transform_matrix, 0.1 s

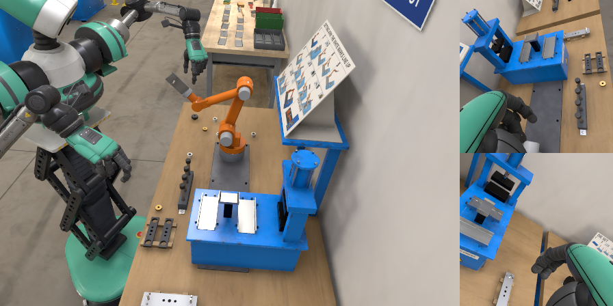R 452 -239 458, 1 0 -100, 98 20 1, 66, tips 15 6 125, 23 87 126, 6 87 125, -10 40 66, -21 39 59. L 322 336 447, -18 -4 -98, -82 56 12, 43, tips 15 -8 125, 15 -87 126, 6 -44 75, -10 -40 66, -21 -39 60. Base. Camera 939 -616 1005, -31 70 -64, 89 45 6
right matrix: -0.202 0.979 0.010 0.452 0.979 0.202 0.000 -0.239 -0.002 0.010 -1.000 0.458; gripper: 0.066; thumb: 0.015 0.006 0.125; index: 0.023 0.087 0.126; middle: 0.006 0.087 0.125; ring: -0.010 0.040 0.066; little: -0.021 0.039 0.059
left matrix: -0.548 -0.818 -0.175 0.322 -0.827 0.562 -0.038 0.336 0.129 0.124 -0.984 0.447; gripper: 0.043; thumb: 0.015 -0.008 0.125; index: 0.015 -0.087 0.126; middle: 0.006 -0.044 0.075; ring: -0.010 -0.040 0.066; little: -0.021 -0.039 0.060
base: 0.000 0.000 0.000

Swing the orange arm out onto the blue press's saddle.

right matrix: -0.202 0.979 0.011 0.452 0.979 0.202 0.000 -0.239 -0.002 0.011 -1.000 0.458; index: 0.023 0.088 0.126; ring: -0.010 0.040 0.065
left matrix: -0.654 -0.716 -0.243 0.290 -0.734 0.678 -0.023 0.327 0.181 0.164 -0.970 0.456; gripper: 0.031; thumb: 0.015 -0.013 0.124; index: 0.015 -0.082 0.126; middle: 0.006 -0.044 0.073; ring: -0.010 -0.041 0.065; little: -0.021 -0.039 0.059
